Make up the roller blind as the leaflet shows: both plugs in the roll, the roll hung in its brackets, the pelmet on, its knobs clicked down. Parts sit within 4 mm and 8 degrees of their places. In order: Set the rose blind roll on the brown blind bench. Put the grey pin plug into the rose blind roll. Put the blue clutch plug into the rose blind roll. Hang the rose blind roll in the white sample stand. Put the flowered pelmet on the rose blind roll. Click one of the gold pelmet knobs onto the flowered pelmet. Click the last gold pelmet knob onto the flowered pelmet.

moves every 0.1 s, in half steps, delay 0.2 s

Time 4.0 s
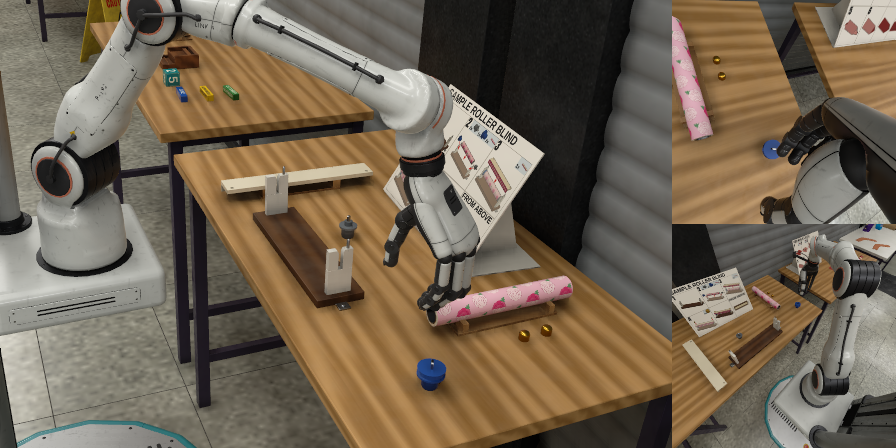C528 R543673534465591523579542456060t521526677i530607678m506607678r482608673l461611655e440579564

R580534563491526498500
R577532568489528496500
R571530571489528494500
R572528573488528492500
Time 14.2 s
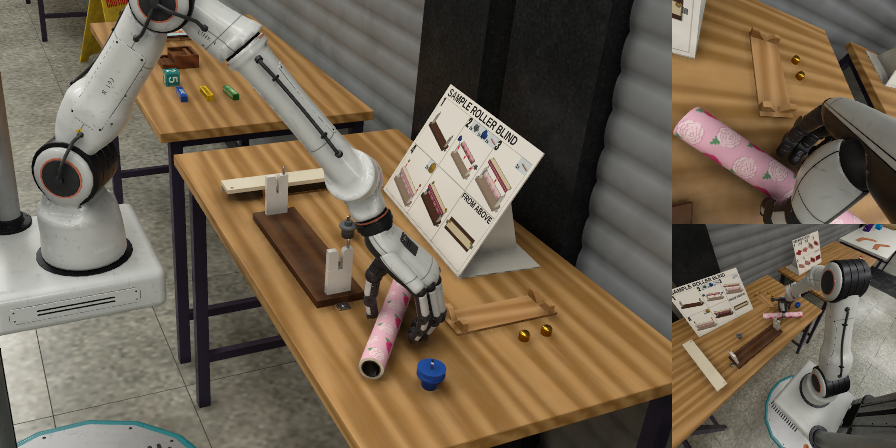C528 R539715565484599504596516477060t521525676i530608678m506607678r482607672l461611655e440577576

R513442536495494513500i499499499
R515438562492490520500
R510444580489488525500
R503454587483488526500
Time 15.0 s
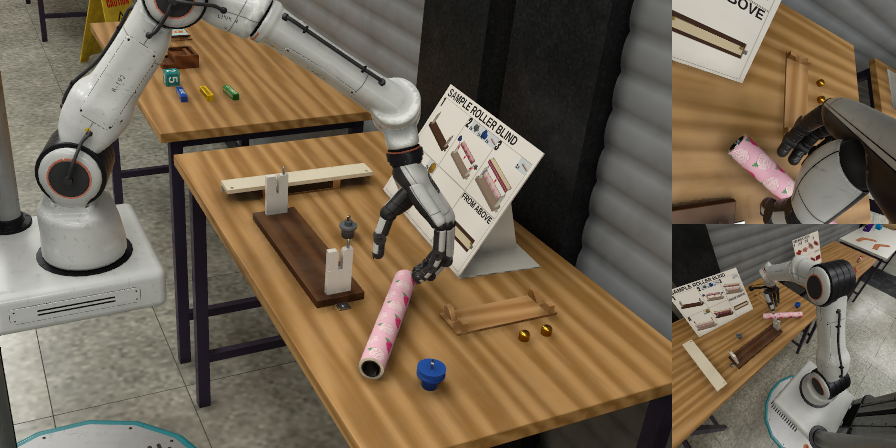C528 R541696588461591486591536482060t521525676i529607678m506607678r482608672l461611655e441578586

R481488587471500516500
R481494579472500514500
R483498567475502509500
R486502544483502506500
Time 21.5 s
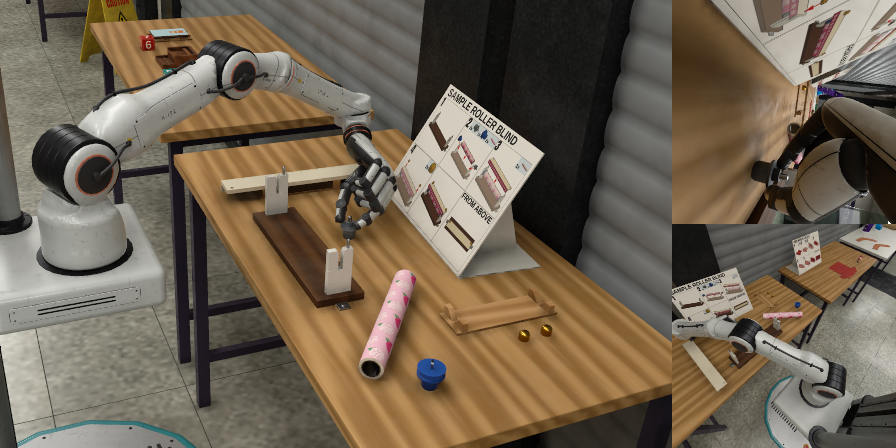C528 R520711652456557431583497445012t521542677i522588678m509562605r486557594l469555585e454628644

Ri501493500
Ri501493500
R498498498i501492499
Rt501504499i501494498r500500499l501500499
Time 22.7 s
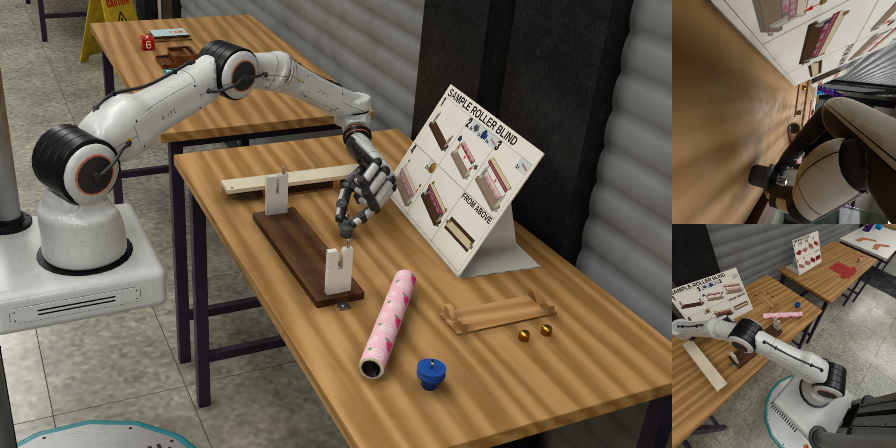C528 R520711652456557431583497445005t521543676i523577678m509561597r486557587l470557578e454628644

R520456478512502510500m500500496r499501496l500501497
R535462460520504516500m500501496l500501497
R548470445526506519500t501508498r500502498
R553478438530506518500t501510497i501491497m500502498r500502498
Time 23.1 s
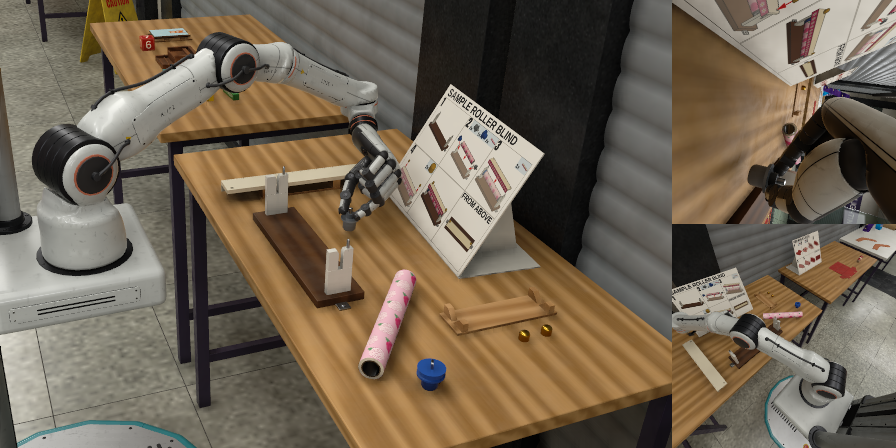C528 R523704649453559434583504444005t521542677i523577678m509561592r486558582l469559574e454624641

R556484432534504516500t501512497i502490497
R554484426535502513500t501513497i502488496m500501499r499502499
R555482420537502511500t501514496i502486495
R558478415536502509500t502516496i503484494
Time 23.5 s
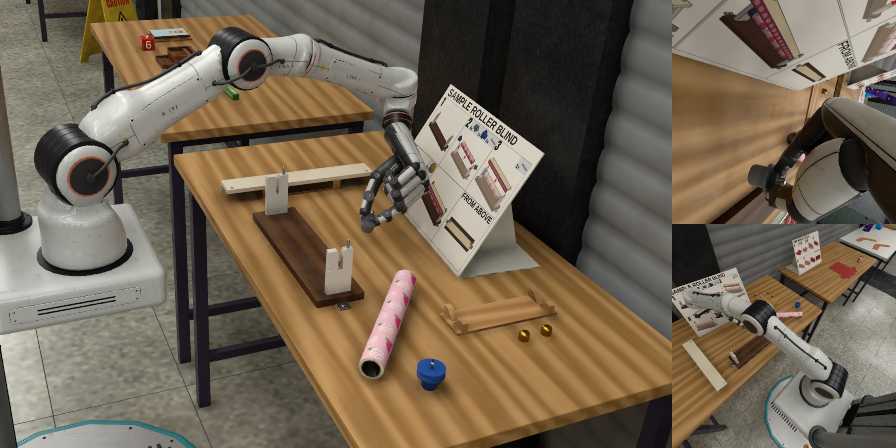C528 R534700637441564450578529445006t521543677i523577678m509564590r486560580l469559573e461618629

R557478407536500505500
R551480400535500501500r500500499
R542480396535500499500
R536480395532500498500
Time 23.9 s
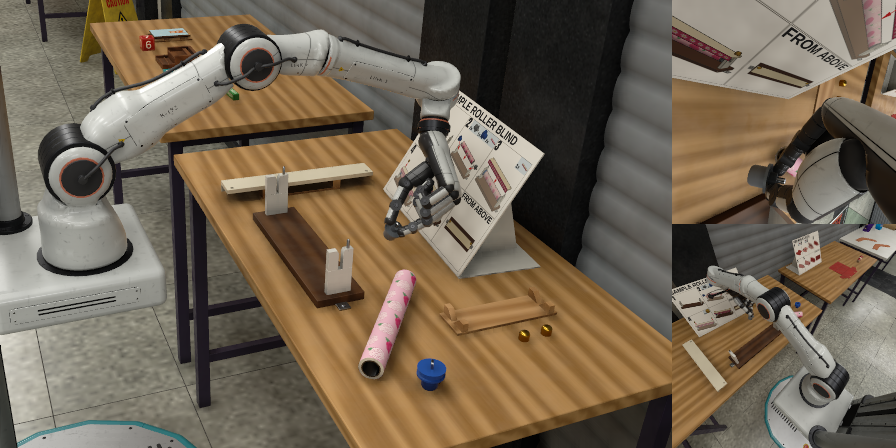C528 R544697622436569465575546453005t521544677i524577678m509564589r485561580l469559573e467612614

R529480392530500496500
R520482394529500492500
R515484391529498490500
R510484388529498490500
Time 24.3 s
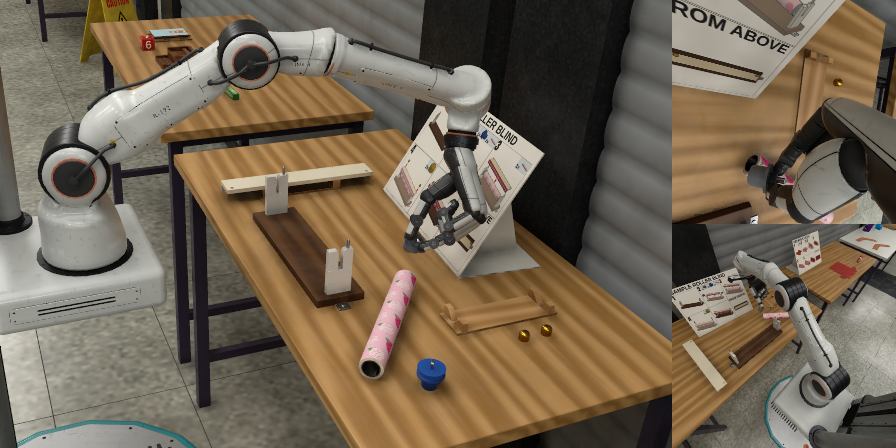C528 R553694597436575484575557467005t521544677i524577678m509564589r486561580l469559573e468606597

R505486385528500488500
R500484380527502484500
R492484381527502482500
R484488381527502480500
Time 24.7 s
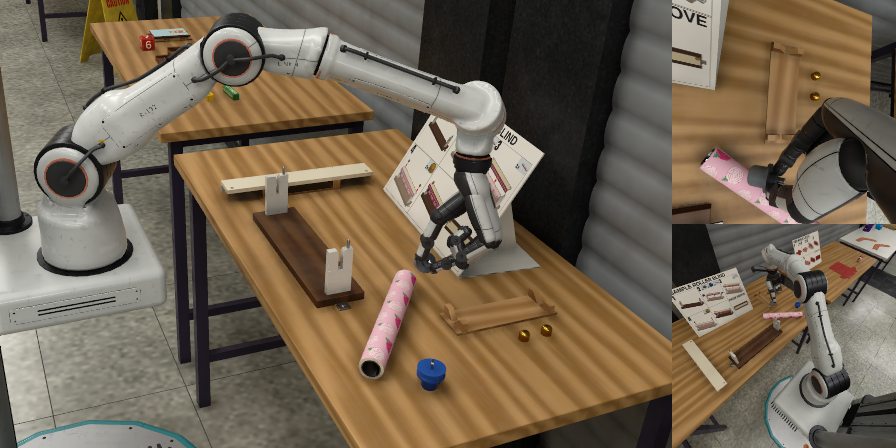C528 R556691574442581500580557481005t521544677i524577678m509564589r486561580l469559573e465599581

R474496381524504477500
R465502385524506477500
R454508393525508474500
R449514396525510474500
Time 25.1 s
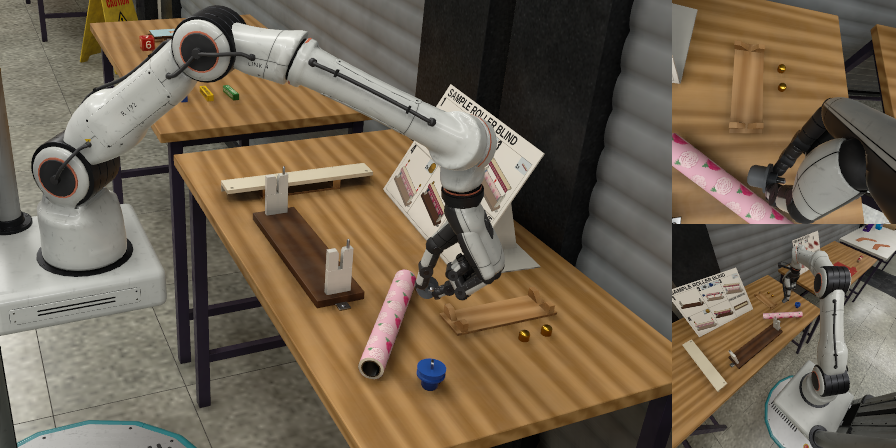C528 R553690549454587517587548490005t521544677i524577678m509564589r486561580l469559573e458593566

R442522406525512474500
R440530412525514474500
R436534425524518477500
R433536432522520477500
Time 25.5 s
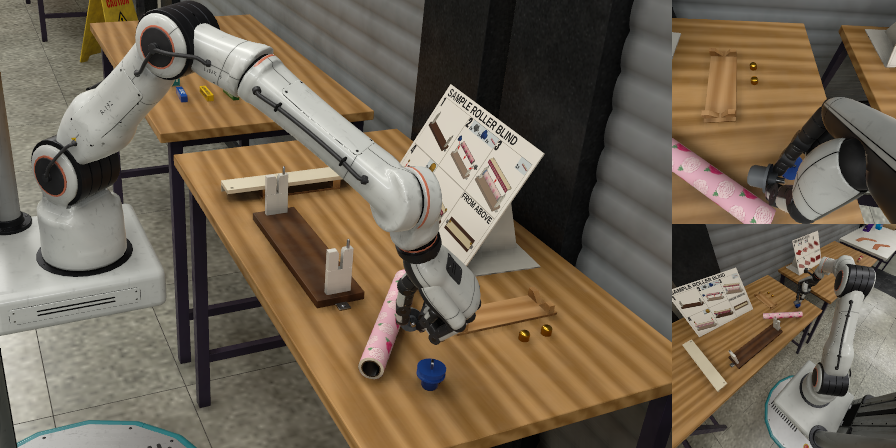C528 R543694529473589537594533491005t521544677i524577678m509564589r486561580l469559573e448588553

R433540440518522476500
R436546446516524476500
R443558460513522481500t503516495i501485494
R457566478507518486500
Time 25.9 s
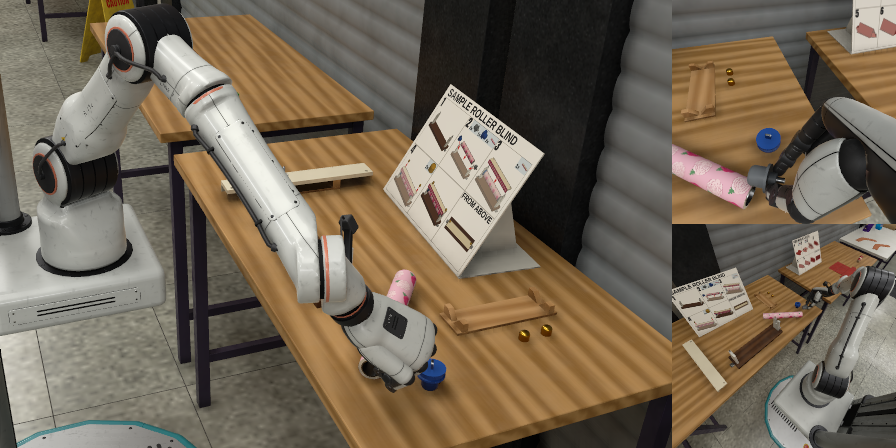C528 R531702515495585553597517481005t521544677i524577678m509564589r486561580l469559573e439587543

R476554503503510493500
R494532520502504498500
R502514518
Rt502511498i502490497l500500499
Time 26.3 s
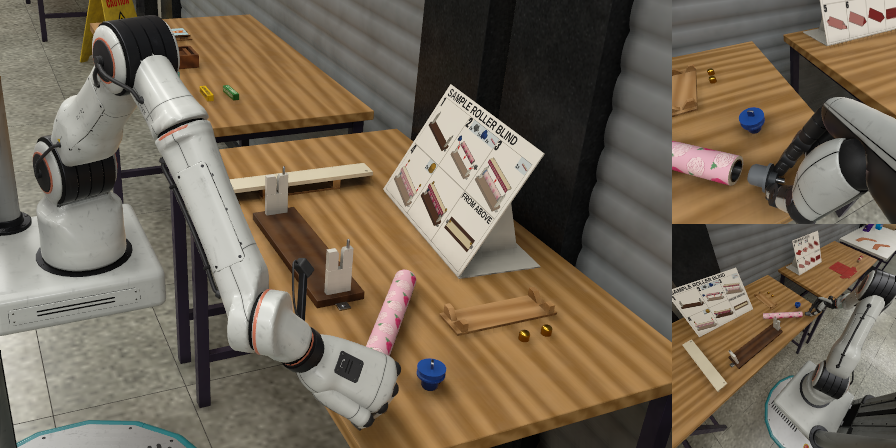C528 R524714511509581557595510471005t522544676i523577678m509564589r486561580l469559573e436590536

R498498502498500500500t502507498i501495498
hold
Rt501507499i501494498l501500500
hold
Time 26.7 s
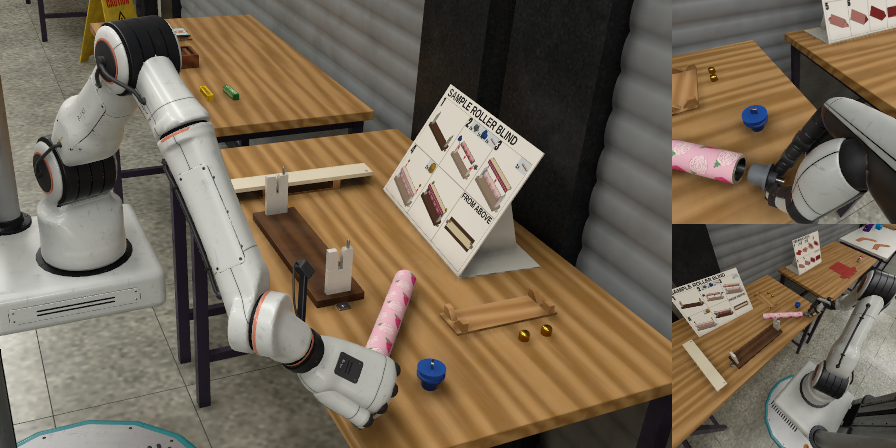C528 R524715513509582557595510471006t523543676i523578678m509564589r486561579l468559572e436590536

hold
R501498504
R501500506
hold
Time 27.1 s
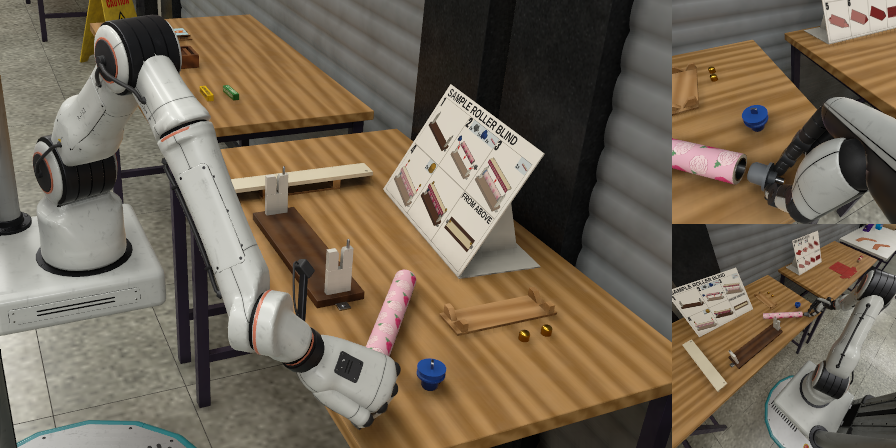C528 R524715513509582557595510471006t523543677i523578678m509564589r486561579l469559572e436590536

hold
R499498506498496500500t500507498
R502496508498492500500
R504494511496492501500
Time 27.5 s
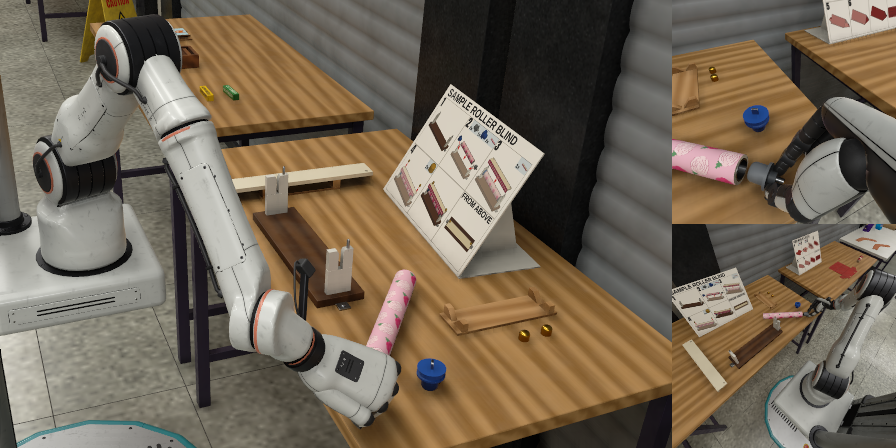C528 R524716513509582557595510471006t523543677i523578678m509564589r486561579l469559572e436590536

R505494513496492501500
R506496517
R506498519
R505500524
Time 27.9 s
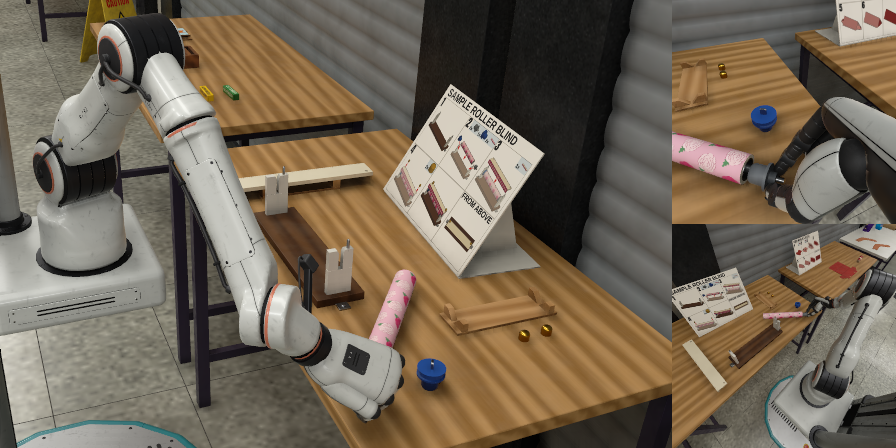C528 R525715516505583555597510477006t523544677i523578678m509564589r486561579l469559572e437589538

R506498527
R508498529
R507498525
R503500516
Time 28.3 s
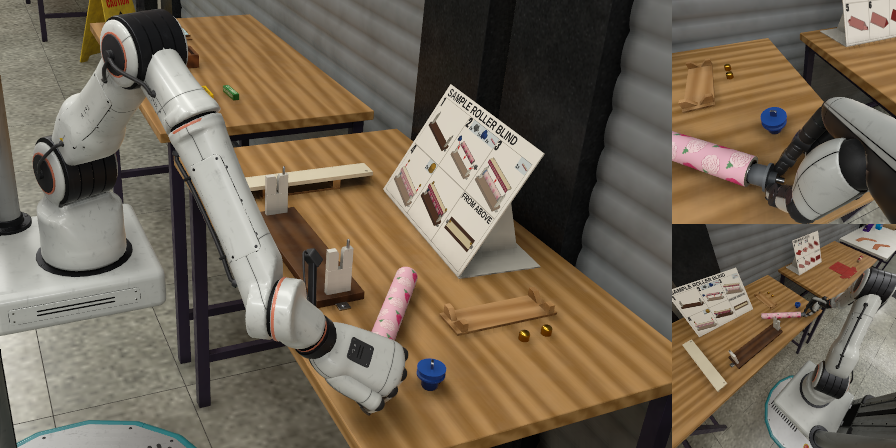C528 R527715521505583555597510477006t522544677i523578678m509564589r486561579l469559572e438588540

hold
hold
R498498498502502500500
R497498496504504499500
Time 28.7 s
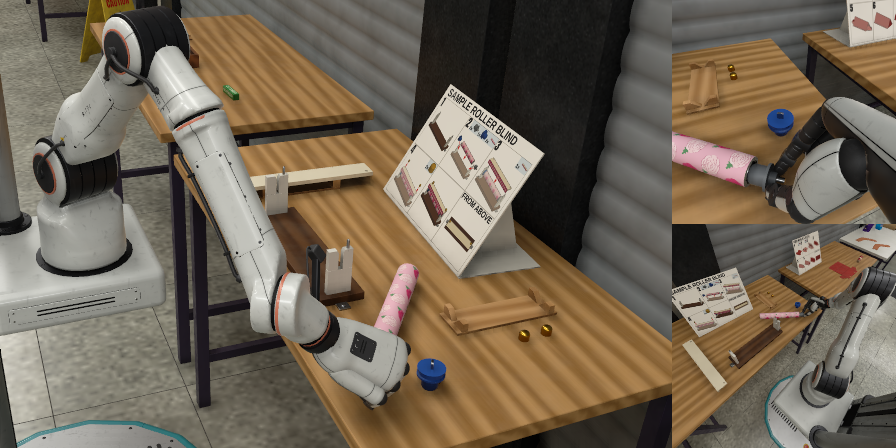C528 R528715523505583555597510477006t522544677i523578678m509564589r486561579l469559572e438588541

R495496495504506497500t500506498
R495496497502506498500
R495498497502506500500
R495500497502504500500
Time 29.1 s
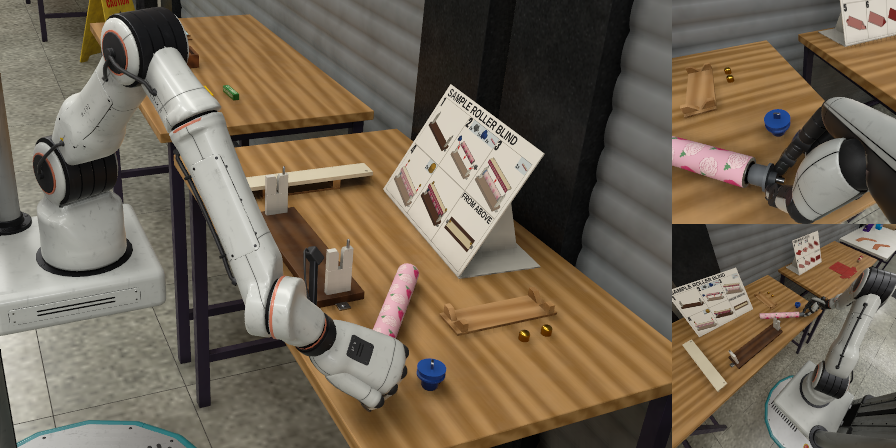C528 R527715522507582557596510474006t522543676i523578678m509564589r486561579l469559572e438588540

hold
hold
hold
R498498502502502500500
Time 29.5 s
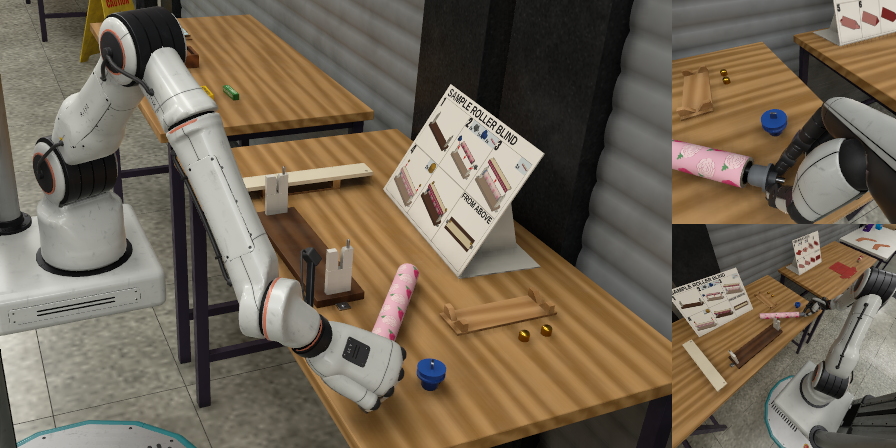C528 R527715522509581557595510472006t522543676i523578678m509564589r486561579l469559572e437588540

R498500502502504500500
R496500503504504499500
R499498504
R502498510502502500500
R504498518
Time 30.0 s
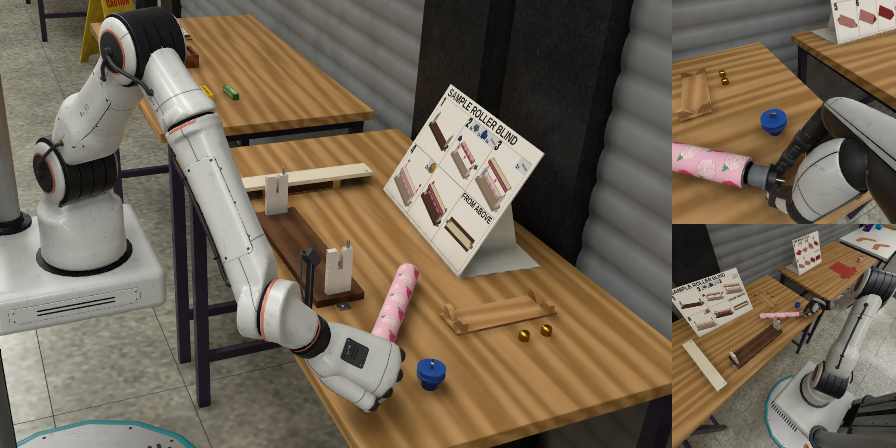C528 R527715522510580559595510470006t522543676i523578678m509564589r486561579l469559572e437588540

R505498524
R507498527
R506500529
R504500528
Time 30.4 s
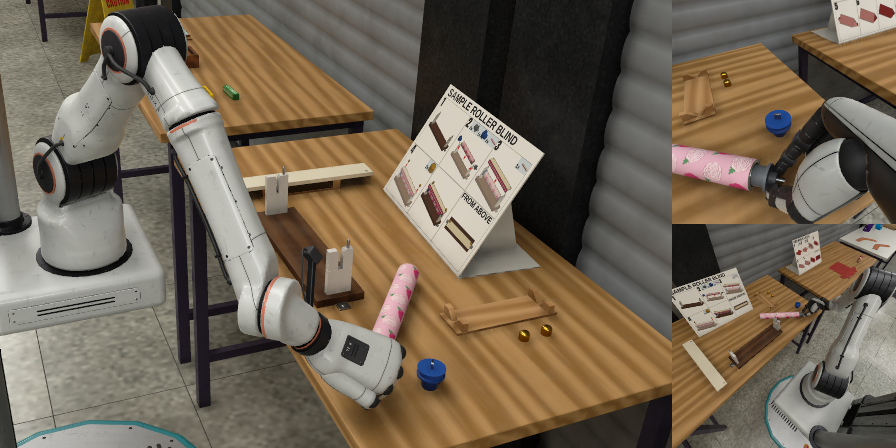C528 R528715525511580559595510469006t522543676i523578678m509564589r486561579l469559572e437587541

R502498518
hold
hold
hold
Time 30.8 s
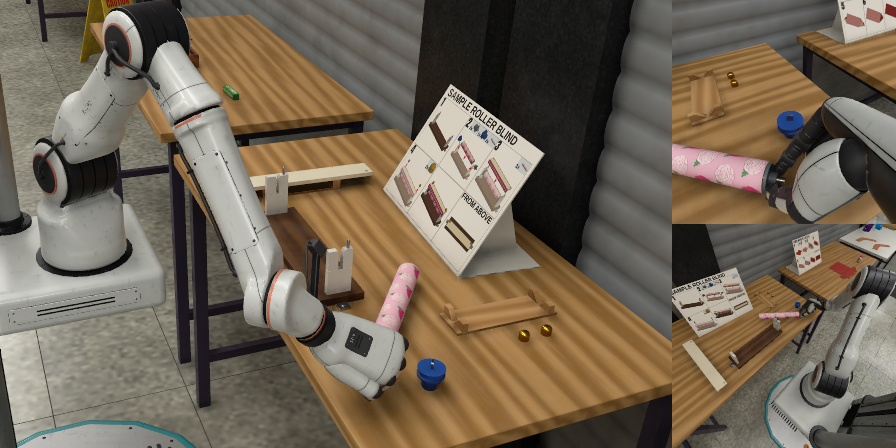C528 R529715530511580559595510469006t521543676i523578678m509564589r486561579l469559572e438586544

R498498500t500503499i500496499
Rt499500500i500499500
R500496500t500499500i500501500
Rt500498500i500502500
Rt500498500i500502500
